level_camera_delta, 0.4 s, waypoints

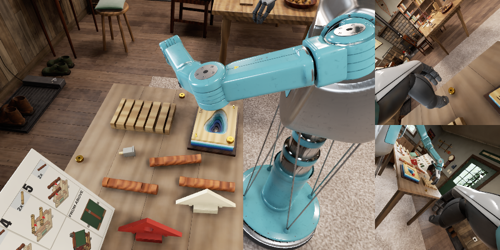R 343 545 1211, -27 94 -21, -76 -34 -56, 12, tips 16 33 125, 21 60 126, 4 60 125. L -18 634 865, 1 100 -1, -12 -1 -99, 42, tips 15 -18 124, 24 -75 125, 6 -75 125. Base. Camera 748, 0 72 69, 100 -1 0

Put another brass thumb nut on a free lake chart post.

R500500500500500500499t500500500i500500500m500500500 L498557523502473501501t500500500i500500500m500500500 B500500500
